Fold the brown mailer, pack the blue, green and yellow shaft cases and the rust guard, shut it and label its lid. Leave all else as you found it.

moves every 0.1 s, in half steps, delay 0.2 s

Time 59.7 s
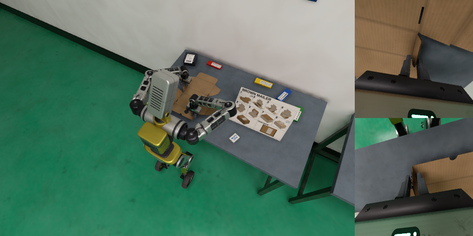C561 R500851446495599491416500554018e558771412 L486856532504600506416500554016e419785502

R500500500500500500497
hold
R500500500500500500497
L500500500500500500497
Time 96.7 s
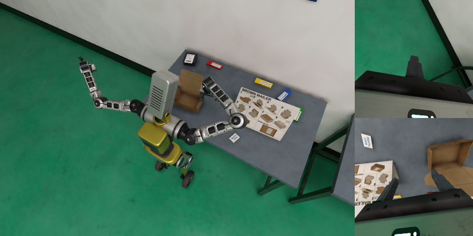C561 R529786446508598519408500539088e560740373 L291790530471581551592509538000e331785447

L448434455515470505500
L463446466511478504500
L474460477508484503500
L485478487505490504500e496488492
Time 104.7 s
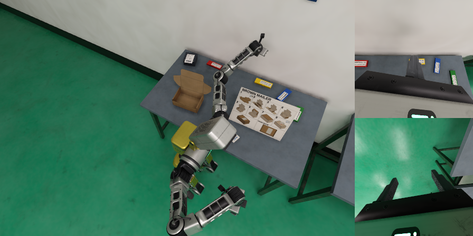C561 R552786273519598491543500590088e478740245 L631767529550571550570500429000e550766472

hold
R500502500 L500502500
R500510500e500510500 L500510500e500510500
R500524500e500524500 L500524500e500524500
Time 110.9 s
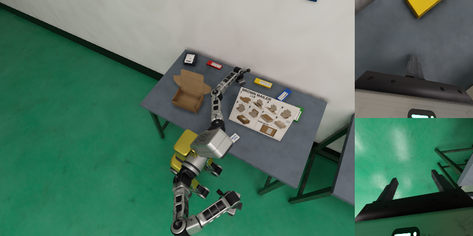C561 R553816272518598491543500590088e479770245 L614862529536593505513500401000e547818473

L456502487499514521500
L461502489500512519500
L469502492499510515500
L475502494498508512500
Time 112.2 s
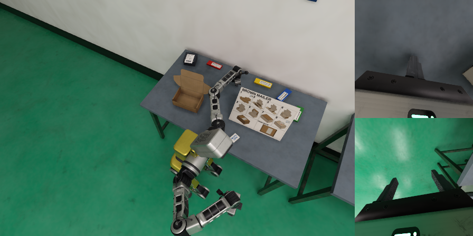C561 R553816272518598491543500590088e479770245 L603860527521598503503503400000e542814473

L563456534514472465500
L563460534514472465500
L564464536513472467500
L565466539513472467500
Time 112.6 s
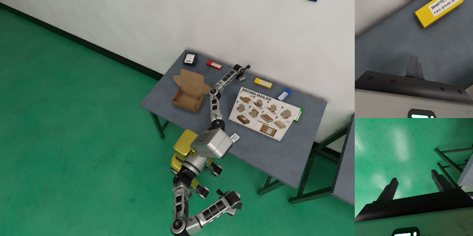C561 R553816272518598491543500590088e479770245 L617851534543588519525508404000e543815473

L566468537514472465500
L563470538516472465500
L563468538516472465500
L561466537514470465500e537510498
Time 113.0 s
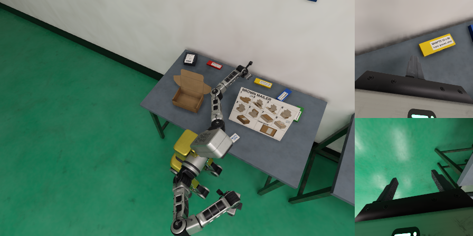C561 R553816272518598491543500590088e479770245 L631843542557573538547508412000e547816473

L559466537513470467500e542510493
L556470536513474468500
L535482522509484480500
hold
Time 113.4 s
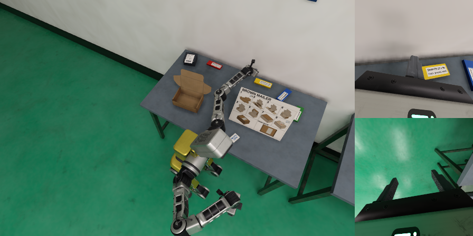C561 R553816272519598491543500590088e479770245 L644836550563553557566502425000e554818472

hold
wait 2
L500500500
L503500499 B499500500
L506500496 B497500500
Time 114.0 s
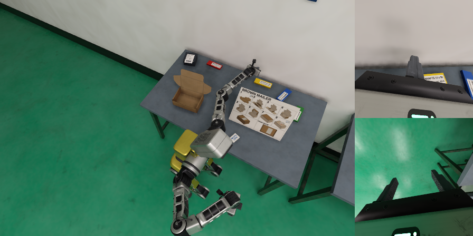C561 R553816272518598491544500590088e479770245 L647835552563547561570500428000e558818471

L511500493 B494500500
L514500490 B491500500
L519500487 B488500500
L522500484 B487500500
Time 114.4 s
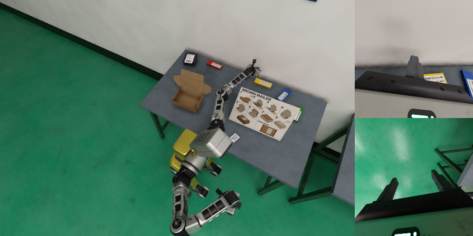C561 R551816273518598491543500590088e478770245 L647835552563547561570500428000e557818472

L522500484 B486500500
L522500484 B486500500
L522500484 B486500500
L522500484 B487500500
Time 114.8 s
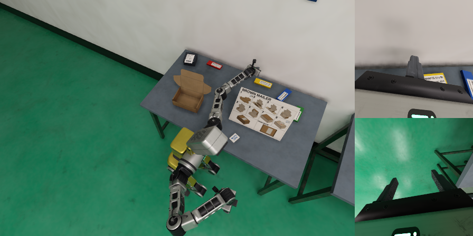C561 R547816277518598491543500590088e473770249 L647835552563547561570500428000e555817475

L517500487 B489500500
L513500492 B492500500
L511500493 B494500500
hold
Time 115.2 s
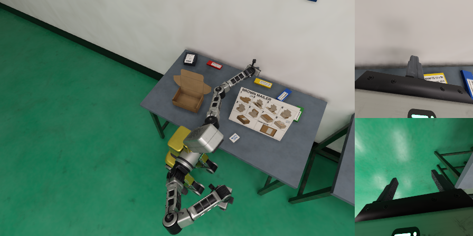C561 R542816280519598491543500590088e469770252 L647835552563547561570500428000e553816477

hold
hold
hold
hold
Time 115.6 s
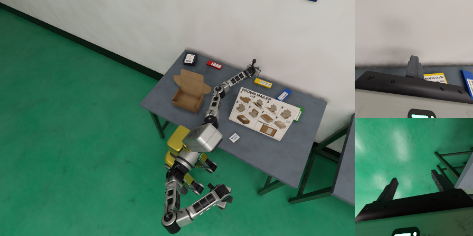C561 R541816280518598491543500590088e467770253 L647835552563547561570500428000e553816478

L500500500
R500508500e500508500 L500508500e500508500
R500522500e500522500 L500522500e500522500
R500538500e500536500 L500538500e500536500
R500548500e501544498 L500548500e500542500
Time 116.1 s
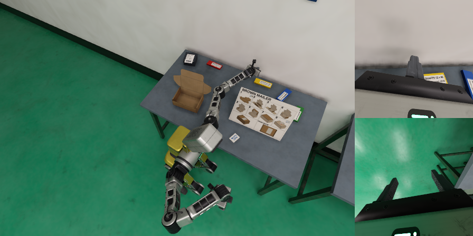C561 R541818280519598491543500590088e467771253 L647836552563547561570500428000e553817478

R500552500e501546498 L500550500e500544500
R500546500e500544500 L500546500e500542500
R500542500e500542500 L500542500e500542500
R500532500e499538502 L500532500e500540500
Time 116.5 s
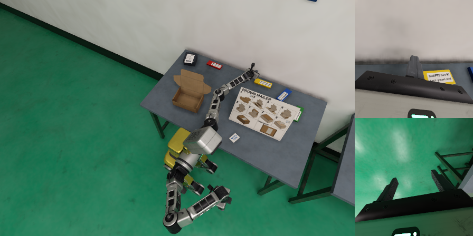C561 R541828280518598491543500590088e467779252 L647846552563547561570500428000e552825478

R500518500e499526502 L500518500e502528501
hold
hold
hold
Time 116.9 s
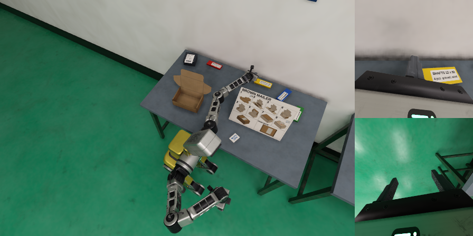C561 R541834280518598491543500590088e467787253 L647852552564547561570500428000e552833478

hold
L511508498
L522516497
L528518497
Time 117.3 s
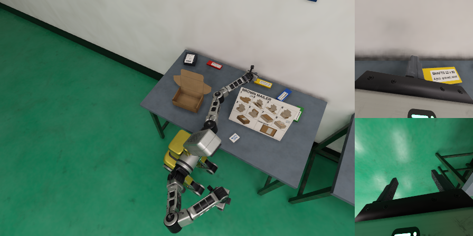C561 R541834280518598491543500590088e467787253 L647852552563547561570500428000e553833478

L526518498
L524520498
L522524497
L513528498
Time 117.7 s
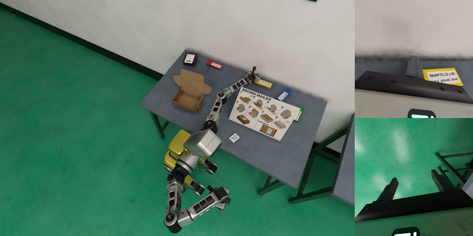C561 R541834280518598491543500590088e467787253 L653856551563547561570500428000e558833476

L506528500
L500518500
hold
L494502492497502503500
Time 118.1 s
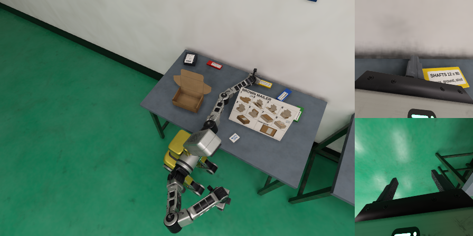C561 R541834280518598491543500590088e467787253 L655862551563547561570500428000e563833474

L489502484494502506500
L484502480493504508500
L482500477492508510500
L483500475490508511500
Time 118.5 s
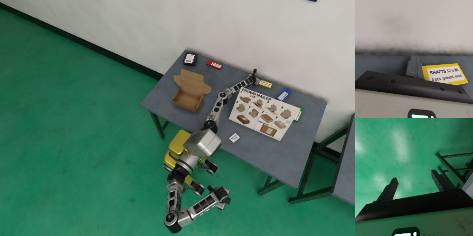C561 R541834280518598491544500590088e467787253 L654862549563551559569500427000e560833475

L484500471487508513500
L485500470487510515500e489506502
L487502468489510515500
L488502466489510515500
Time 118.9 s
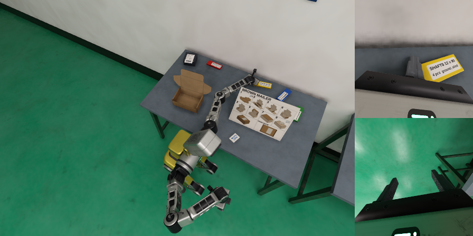C561 R541834280518598491544500590088e467787253 L650862543561560551564500423000e555833477

L489502465489510515500
L492502468489508515500
L496502469489508513500
L498502470491508514500
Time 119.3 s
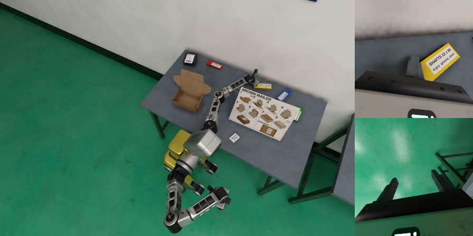C561 R541834280518598491543500590088e467787253 L647862536557571541558500419000e554833478

L496502473492508512500
L498502476492506510500
L498502482495506509500
L499500489496504505500
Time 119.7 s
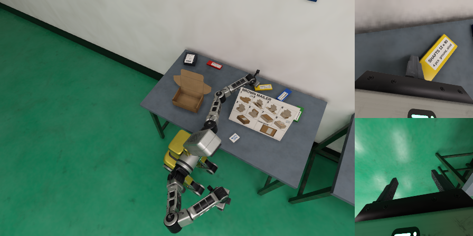C561 R541834280518598491543500590088e467787253 L646862530552579533554500416000e555831477

L501500496
hold
hold
L501488503
L503476505500502500540
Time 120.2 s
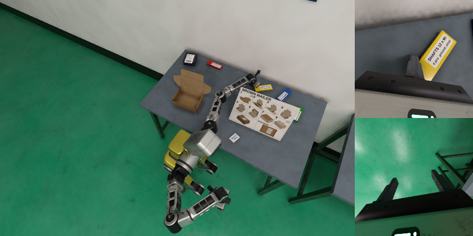C561 R541834280518598491543500590088e467787253 L646862528550581530552500415000e556831477

L506472496503514497540
L513474481504530493540
L520484471503536491540
L524494466503538491540
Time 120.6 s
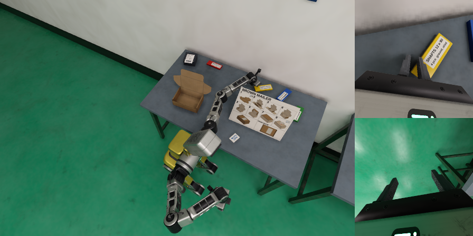C561 R541834280518598491544500590088e467787253 L647858528552580528548500412034e557830476

L527500463503538491516
L527502465503534492500e510512495
L526518479501522496500e520508492
L525532494e523508489
